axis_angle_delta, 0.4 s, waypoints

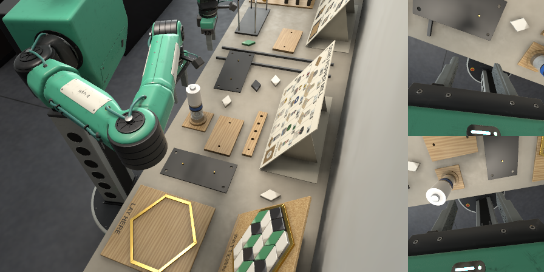R 380 -94 264, 0 0 -100, -21 -98 0, 70. L 420 259 202, 0 0 -100, 0 -100 0, 61. Base. Camera 661 -842 975, -18 62 -77, 98 17 -10

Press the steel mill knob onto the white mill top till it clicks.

done
